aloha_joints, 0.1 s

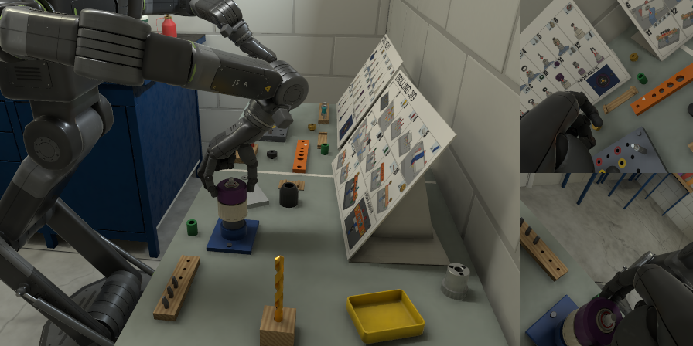R joints 93 33 -111 75 113 -105 -154, 434 -252 918, 0 0 -100, -97 -25 0, 55, tips 15 9 125, 24 79 126, 7 79 125, -10 40 65, -21 39 59. L joints 78 71 -84 126 51 -68 62, 432 273 971, 0 -1 -100, -100 0 0, 33, tips 15 -14 108, 16 -80 109, 6 -44 74, -10 -41 66, -22 -40 60. Torso joints 326. Base. Camera 589 -980 1334, -12 88 -46, 99 13 -1
[1.366, 1.238, -1.461, 2.206, 0.892, -1.185, 1.090, 0.34, 0.015, -0.014, 0.108, 0.016, -0.080, 0.109, 0.006, -0.044, 0.074, -0.010, -0.041, 0.066, -0.022, -0.040, 0.060, 1.623, 0.574, -1.936, 1.317, 1.971, -1.826, -2.690, 0.57, 0.015, 0.009, 0.125, 0.024, 0.079, 0.126, 0.007, 0.079, 0.125, -0.010, 0.040, 0.065, -0.021, 0.039, 0.059, 0.326, 0.000, 0.000, 0.000]

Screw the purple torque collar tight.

[1.366, 1.237, -1.462, 2.206, 0.890, -1.184, 1.091, 0.34, 0.015, -0.014, 0.108, 0.016, -0.080, 0.109, 0.006, -0.044, 0.075, -0.010, -0.041, 0.065, -0.021, -0.040, 0.060, 1.618, 0.603, -1.934, 1.276, 2.069, -1.780, -2.536, 0.40, 0.016, 0.025, 0.124, 0.023, 0.073, 0.125, 0.007, 0.072, 0.124, -0.010, 0.040, 0.063, -0.020, 0.039, 0.056, 0.327, 0.000, 0.000, 0.000]
